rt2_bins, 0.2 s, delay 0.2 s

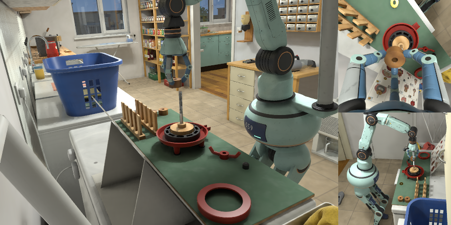R 450 17 258, 0 -1 -100, -28 96 -1, 41, tips 0 -30 146, 25 15 146, -24 13 146. Base. Camera 809 881 473, -33 -88 -34, -93 37 -6

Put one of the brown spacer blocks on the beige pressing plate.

0 128 132 118 128 128 128 207 128 128 128 128 128 128 128 128 128 128 128 128
